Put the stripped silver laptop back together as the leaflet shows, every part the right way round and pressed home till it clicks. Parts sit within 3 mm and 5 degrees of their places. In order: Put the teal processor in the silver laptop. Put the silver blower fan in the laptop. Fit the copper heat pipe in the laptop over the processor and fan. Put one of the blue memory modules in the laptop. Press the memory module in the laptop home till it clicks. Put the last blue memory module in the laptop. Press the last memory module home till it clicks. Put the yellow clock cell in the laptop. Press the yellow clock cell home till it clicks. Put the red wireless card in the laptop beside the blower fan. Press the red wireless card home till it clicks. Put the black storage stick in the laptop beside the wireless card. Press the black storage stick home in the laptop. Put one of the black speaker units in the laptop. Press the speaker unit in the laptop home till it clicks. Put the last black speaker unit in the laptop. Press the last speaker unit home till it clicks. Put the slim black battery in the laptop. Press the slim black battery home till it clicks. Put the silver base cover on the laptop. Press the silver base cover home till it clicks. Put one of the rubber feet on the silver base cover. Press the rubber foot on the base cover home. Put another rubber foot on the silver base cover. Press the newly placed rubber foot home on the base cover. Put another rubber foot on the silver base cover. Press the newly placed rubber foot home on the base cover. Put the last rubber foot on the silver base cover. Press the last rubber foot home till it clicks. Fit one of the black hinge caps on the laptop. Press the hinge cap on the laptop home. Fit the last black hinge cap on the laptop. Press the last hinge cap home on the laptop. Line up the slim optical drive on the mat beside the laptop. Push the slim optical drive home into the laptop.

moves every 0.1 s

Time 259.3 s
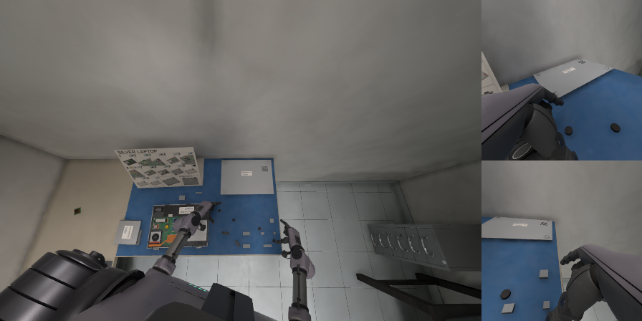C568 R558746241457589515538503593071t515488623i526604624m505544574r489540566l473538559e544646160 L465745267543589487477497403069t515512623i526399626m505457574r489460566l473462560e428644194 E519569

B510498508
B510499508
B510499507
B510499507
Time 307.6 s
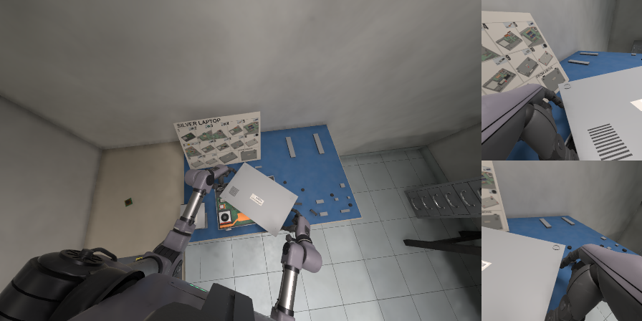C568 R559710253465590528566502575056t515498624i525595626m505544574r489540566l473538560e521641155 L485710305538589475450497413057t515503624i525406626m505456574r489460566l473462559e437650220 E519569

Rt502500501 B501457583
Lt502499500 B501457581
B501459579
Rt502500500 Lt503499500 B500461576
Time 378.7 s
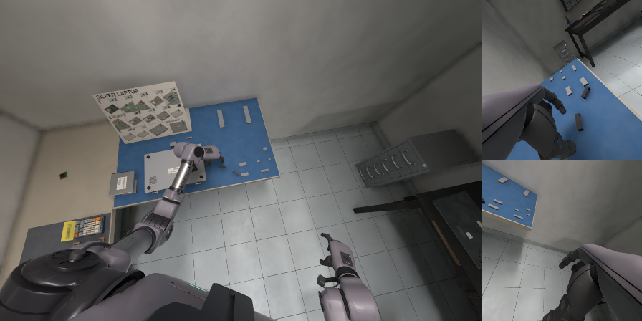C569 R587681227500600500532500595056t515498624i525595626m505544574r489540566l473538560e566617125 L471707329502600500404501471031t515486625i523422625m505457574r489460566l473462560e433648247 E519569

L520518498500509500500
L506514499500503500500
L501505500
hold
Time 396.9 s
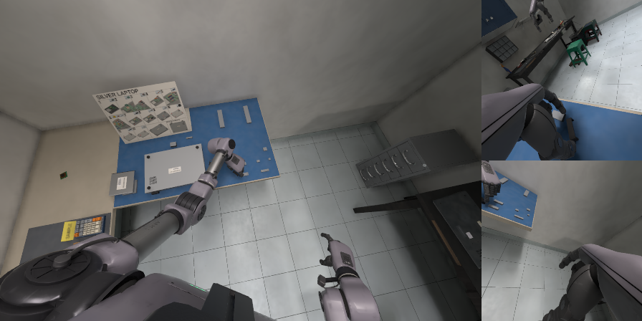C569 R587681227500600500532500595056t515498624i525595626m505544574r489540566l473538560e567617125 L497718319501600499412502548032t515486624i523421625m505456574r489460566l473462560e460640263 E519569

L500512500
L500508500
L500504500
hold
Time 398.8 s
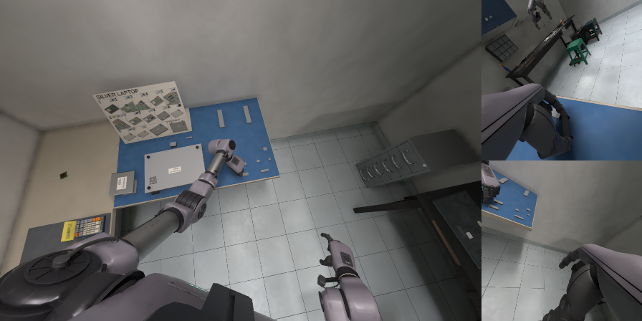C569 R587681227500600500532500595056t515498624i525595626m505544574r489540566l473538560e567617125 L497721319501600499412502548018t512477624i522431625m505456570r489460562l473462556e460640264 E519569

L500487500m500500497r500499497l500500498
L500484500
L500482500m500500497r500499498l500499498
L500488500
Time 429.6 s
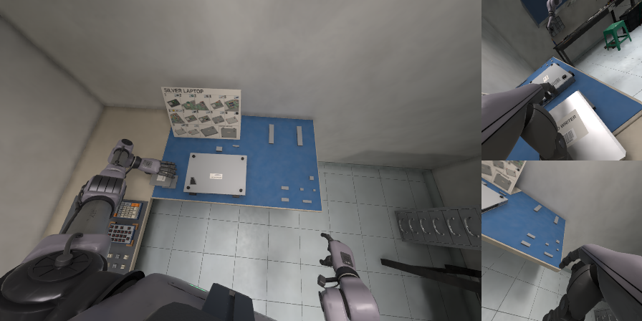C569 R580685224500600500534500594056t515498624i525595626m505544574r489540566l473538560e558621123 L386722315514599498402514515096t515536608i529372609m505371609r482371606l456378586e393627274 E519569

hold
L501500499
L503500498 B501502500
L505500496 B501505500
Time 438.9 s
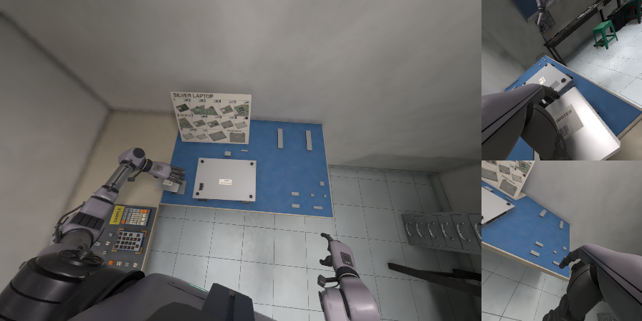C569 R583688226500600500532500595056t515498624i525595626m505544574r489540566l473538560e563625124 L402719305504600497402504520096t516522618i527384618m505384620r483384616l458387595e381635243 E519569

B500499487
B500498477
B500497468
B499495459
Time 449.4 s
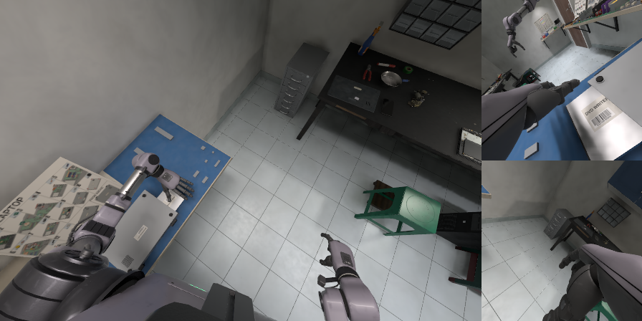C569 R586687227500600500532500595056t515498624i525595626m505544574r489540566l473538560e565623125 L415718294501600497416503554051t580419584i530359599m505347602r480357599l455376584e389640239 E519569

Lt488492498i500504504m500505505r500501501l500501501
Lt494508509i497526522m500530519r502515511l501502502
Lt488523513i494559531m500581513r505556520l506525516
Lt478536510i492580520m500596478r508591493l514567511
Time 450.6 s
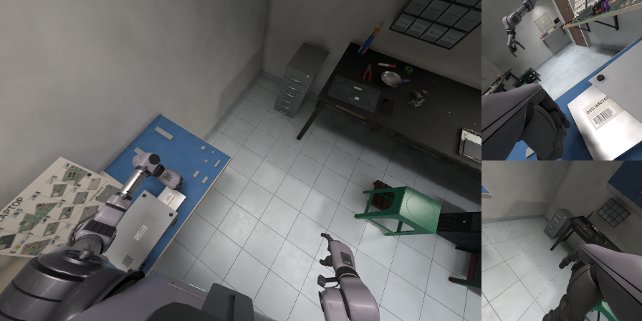C569 R586687227500600500532500595056t515498624i525595626m505544574r489540566l473538560e565623125 L415718295501600498416502554000t521456581i520452625m505456575r489460566l473462560e390640239 E519569

L507507509502500501500
L504506505
hold
hold
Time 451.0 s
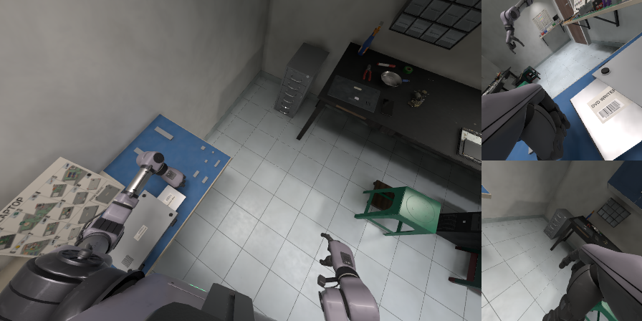C569 R586687227500600500532500595056t515498624i525595626m505544574r489540566l473538560e565623125 L418720298500600500416500554000t521456580i520453624m505456575r489460566l473462560e394643241 E519569

hold
L499507499
L498513499
L498516497500499500500
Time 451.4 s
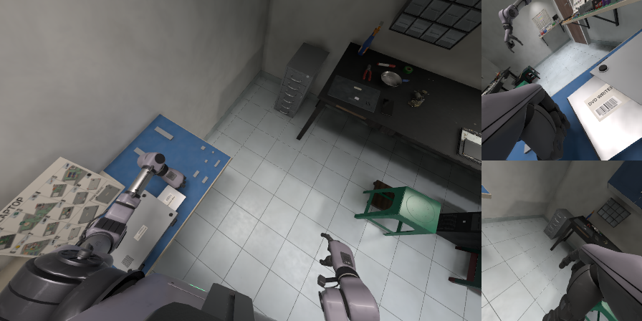C569 R586687227500600500532500595056t515498624i525595626m505544574r489540566l473538560e565623125 L417723298500600500416500554000t521456580i520453624m505456575r489460566l473462560e395643241 E519569

L497513496
L495509494
L495504493
L494501491
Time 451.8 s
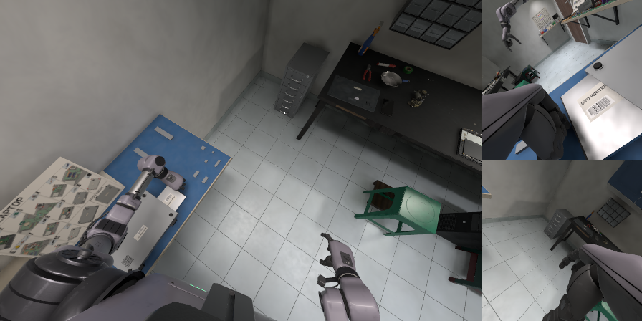C569 R586687227500600500532500595056t515498624i525595626m505544574r489540566l473538560e565623125 L415727296500600500415500553000t521456580i520453624m505456575r489460566l473462560e396644240 E519569

L493499488
L490499484
L488499481
L487499479
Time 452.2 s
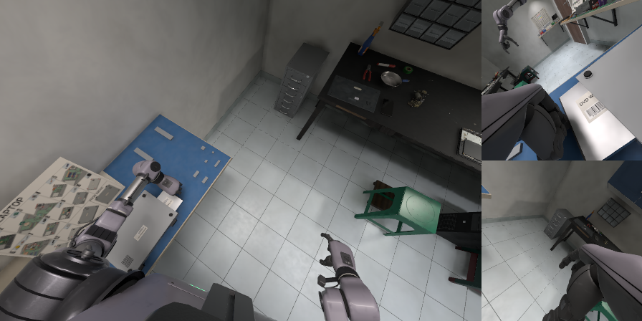C569 R586687227500600500532500595056t515498624i525595626m505544574r489540566l473538560e565623125 L411726289500600500415500553000t521456580i520453624m505456575r489460566l473462560e390641235 E519569

L488499480
L488499480
L488499480
L490499483500500500500
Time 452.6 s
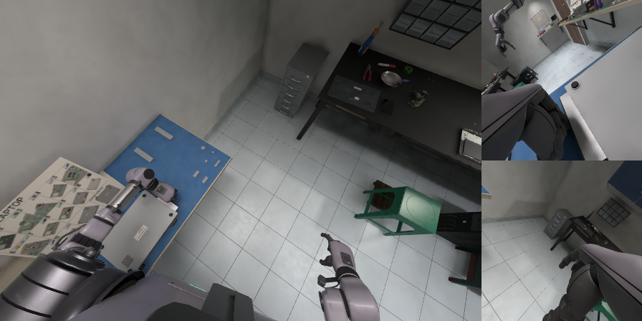C569 R586687227500600500532500595056t515498624i525595626m505544574r489540566l473538560e565623125 L406726281500600500415500553000t521456580i520453624m505456575r489460566l473462560e383636229 E519569

L491499486
L494499491
L495500493
L497500495
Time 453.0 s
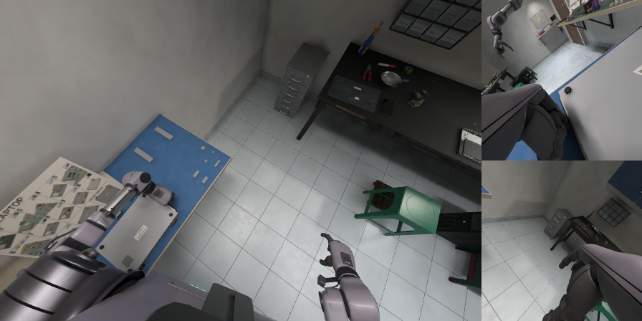C569 R586687227500600500532500595056t515498624i525595626m505544574r489540566l473538560e565623125 L404726277500600500415500553000t521456580i520453624m505456575r489460566l473462560e380633227 E519569

L497500495
L497500495
L497500495
hold
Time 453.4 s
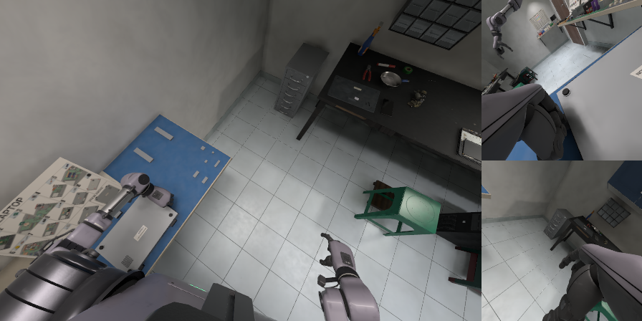C569 R586687227500600500532500595056t515498624i525595626m505544574r489540566l473538560e565623125 L403726276500600500415500553000t521456580i520454624m505456575r489460566l473462560e378632226 E519569

hold
Li500498501
hold
L498500497
L501500502
L505499507
L508498512
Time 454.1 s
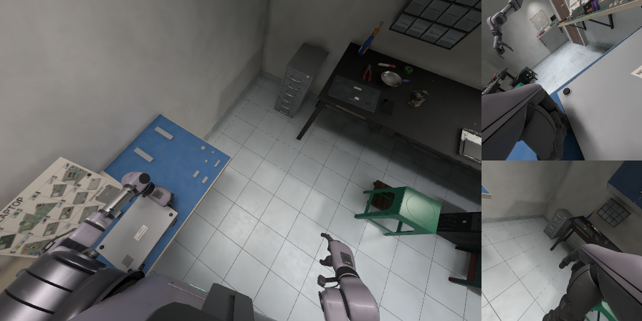C569 R586687227500600500532500595056t515498624i525595626m505544574r489540566l473538560e565623125 L404725276500600500415500553000t521456580i520453625m505456575r489460566l473462560e379633226 E519569

L509495515
L507488512i500501500
L504479508
L501467503
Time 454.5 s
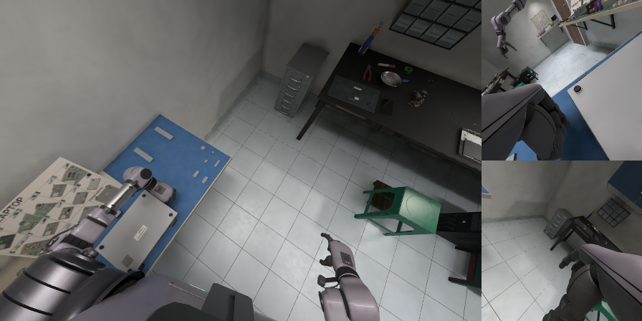C569 R586687227500600500532500595056t515498624i525595626m505544574r489540566l473538560e565623125 L407721282499600500415500553000t521456580i520453624m505456575r489460566l473462560e379632229 E519569

L500458501
L499459500
L500468500
L501480500
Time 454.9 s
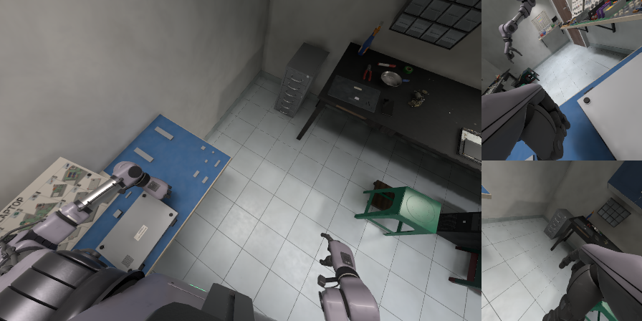C569 R586687227500600500532500595056t515498624i525595626m505544574r489540566l473538560e565623125 L407706282499600500415499553000t521456580i520454624m505456575r489460566l473462560e366616232 E519569

hold
hold
hold
L500500500
Lt500498505i501492502m500500503r500500501
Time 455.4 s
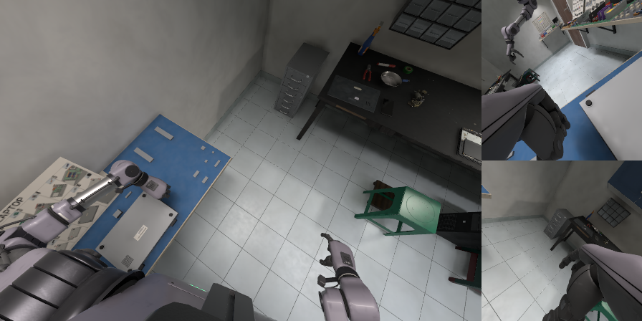C569 R586687227500600500532500595056t515498624i525595626m505544574r489540566l473538560e565623125 L407703282500600500415500553000t521456580i520454624m505456575r489460566l473462560e364613234 E519569

Lt498508529i503471505m500498519r500502513l501502505
Lt495532543i504458504m500477541r500490538l500500526
Lt495550534i505452499m500445544r497454553l496475546
Lt496547513i503469496m500448527r495437539l489444539
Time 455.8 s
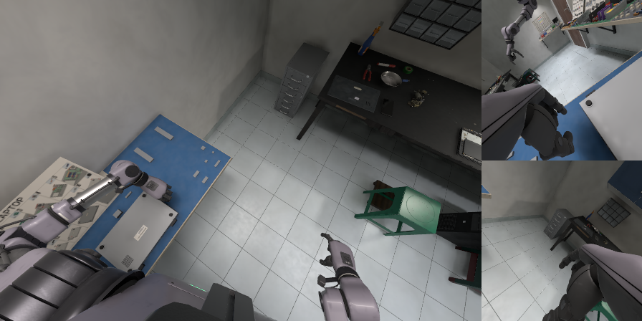C569 R586687227500600500532500595056t515498624i525595626m505544574r489540566l473538560e565623125 L407703282500600500415500553047t517484623i524413629m505432618r489448608l473460590e364613234 E519569

Lt499525500m500467507r496448514l488442516
Lt500510498i501491497m500485499l493466498
Lt500504499m500491500r499491498
Lm500495500l498493496
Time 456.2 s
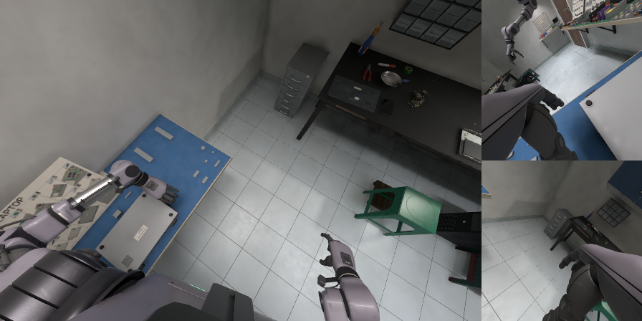C569 R586687227500600500532500595056t515498624i525595626m505544574r489540566l473538560e565623125 L407703282500600500415500553096t515511623i525400626m505395625r484396622l462404606e364613234 E519569

hold
hold
Ll499496498
hold
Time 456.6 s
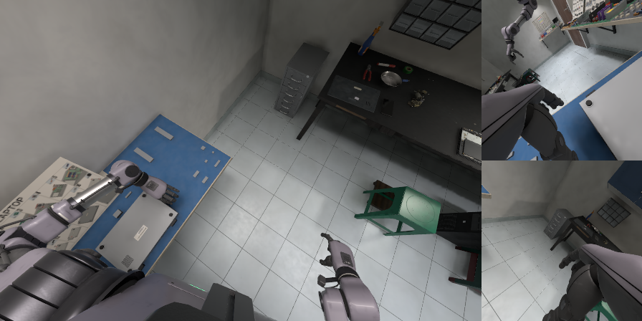C569 R586687227500600500532500595056t515498624i525595626m505544574r489540566l473538560e565623125 L407703282500600500415500553096t515512623i525399626m505394625r484394622l461400604e364613234 E519569

hold
hold
hold
hold
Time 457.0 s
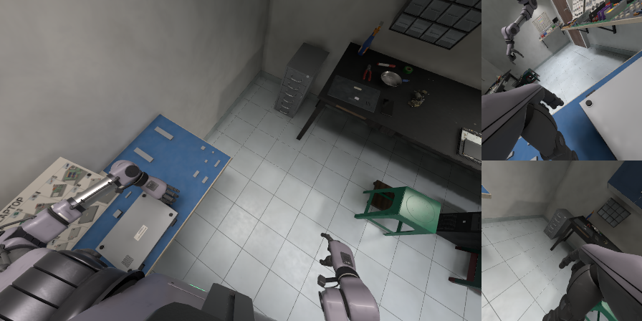C569 R586687227500600500532500595056t515498624i525595626m505544574r489540566l473538560e565623125 L407703282500600500415500553096t515512623i525399626m505394625r484394622l460398603e364613234 E519569

hold
hold
hold
hold
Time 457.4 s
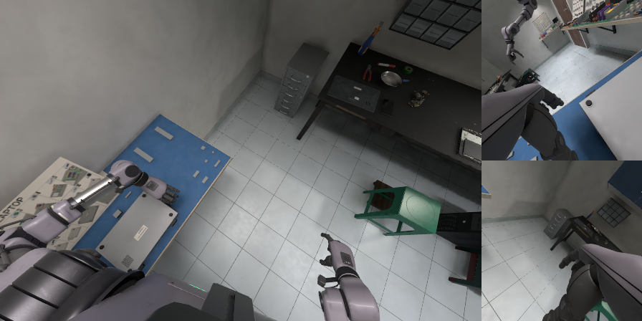C569 R586687227500600500532500595056t515498624i525595626m505544574r489540566l473538560e565623125 L407703282500600500415500553096t515512623i525399626m505394625r484394622l460398603e364613234 E519569

done
